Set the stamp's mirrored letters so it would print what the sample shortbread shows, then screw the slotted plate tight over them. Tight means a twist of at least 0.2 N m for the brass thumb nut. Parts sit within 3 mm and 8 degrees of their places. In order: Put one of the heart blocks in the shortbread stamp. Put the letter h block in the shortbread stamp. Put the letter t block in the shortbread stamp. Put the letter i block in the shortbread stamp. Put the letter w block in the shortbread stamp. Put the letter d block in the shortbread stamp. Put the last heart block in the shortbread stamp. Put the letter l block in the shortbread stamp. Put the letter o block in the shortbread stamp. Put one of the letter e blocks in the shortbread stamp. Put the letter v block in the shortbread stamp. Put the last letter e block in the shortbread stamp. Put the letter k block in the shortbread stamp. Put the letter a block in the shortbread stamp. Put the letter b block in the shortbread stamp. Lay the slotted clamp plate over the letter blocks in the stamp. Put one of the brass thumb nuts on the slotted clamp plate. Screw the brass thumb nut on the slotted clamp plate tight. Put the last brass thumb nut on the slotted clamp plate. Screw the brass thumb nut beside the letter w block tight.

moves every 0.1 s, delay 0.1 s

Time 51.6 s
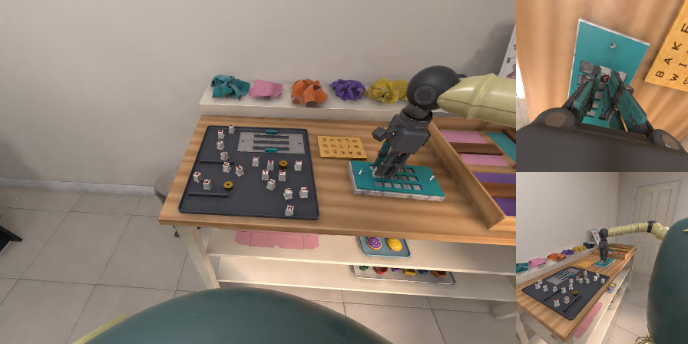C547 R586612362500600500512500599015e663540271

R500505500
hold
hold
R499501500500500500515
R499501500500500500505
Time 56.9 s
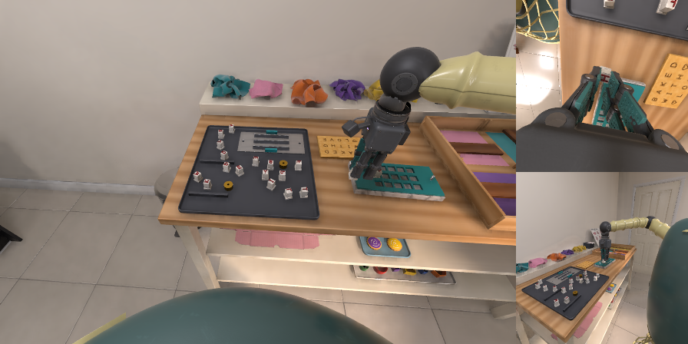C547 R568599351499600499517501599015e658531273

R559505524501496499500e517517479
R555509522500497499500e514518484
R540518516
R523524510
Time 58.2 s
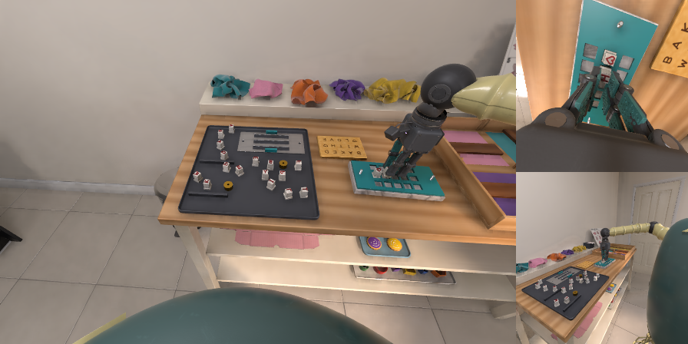C547 R593611362500600500513500599015e665541266

R499502501
R499502501
R500503500
R500504500
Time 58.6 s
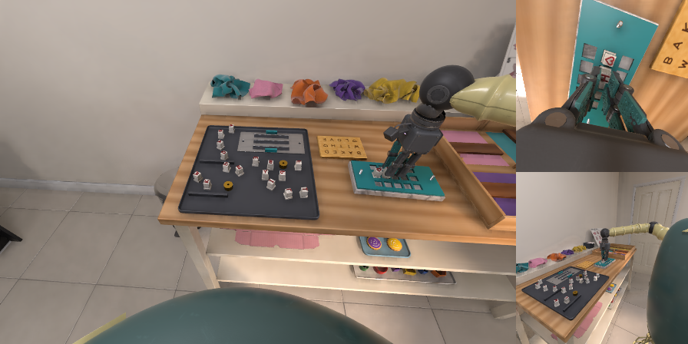C547 R593612362500600500513500599015e665541267

R500504500
hold
hold
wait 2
R499500500500499500514
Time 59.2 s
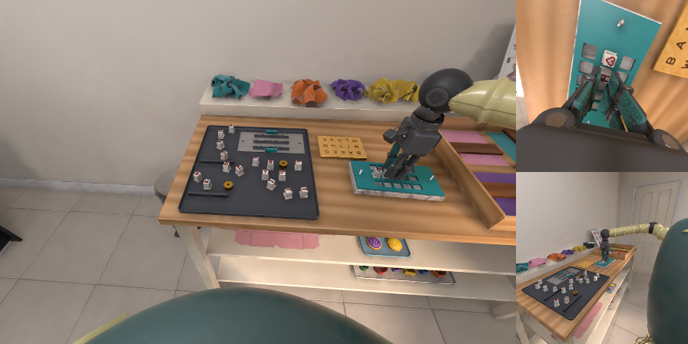C547 R593613362500600500513500599015e665542267

R499500500500499500505
hold
hold
R500499500
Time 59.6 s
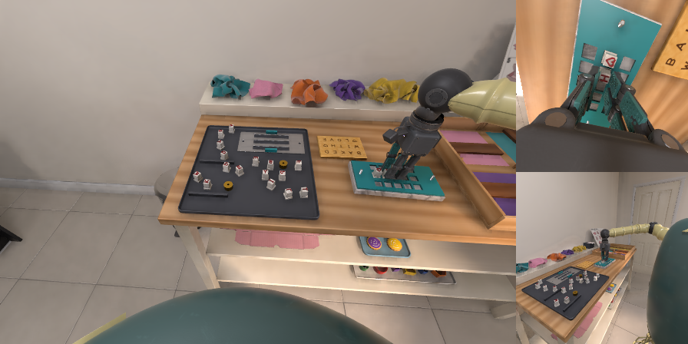C547 R592613362500600500512500599020e665542267

R500493500
R500487500
R499482500
R497482500500501500500
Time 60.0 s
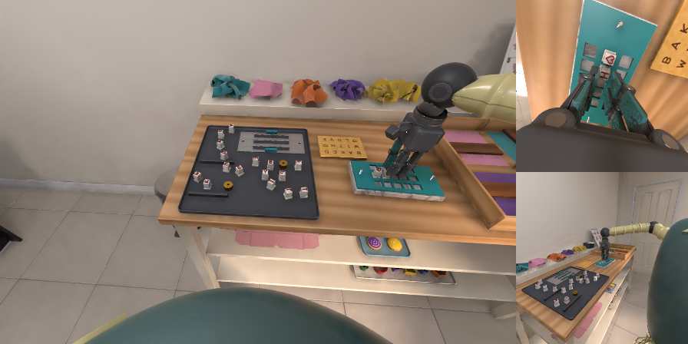C547 R592607362500600500512500599020e665540266

R486484497500503500500
R473487492500506500500
R460492488500517499500e490489514
R450496485500529500504
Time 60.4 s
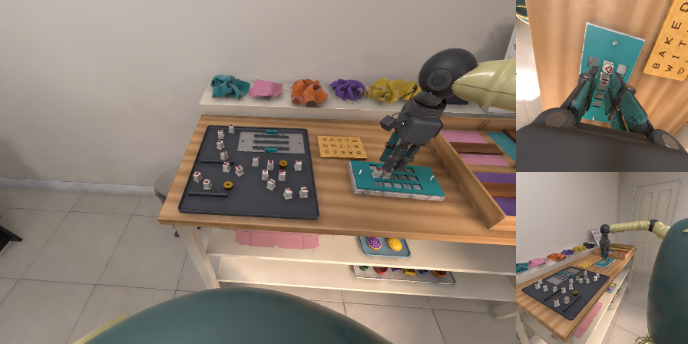C547 R582603359500600500525500597020e662535270

R447499485500535500500
R448500486500537500500
R449500486500538500500
R449500486500538501500e476480524
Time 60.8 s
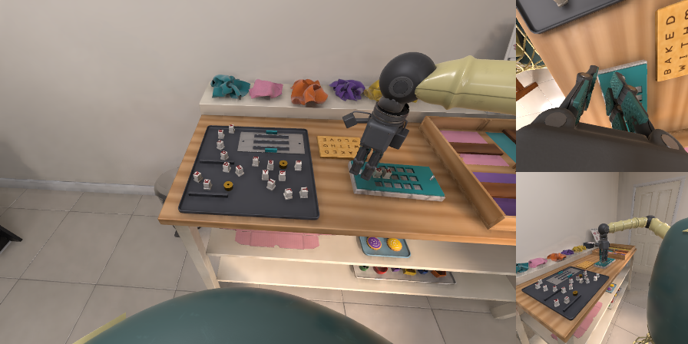C547 R557603352501600500577499564024e653526279

R449501486500538501500e474481525
R451502487500537501500
R451506487500535501500
R454511487500530501500
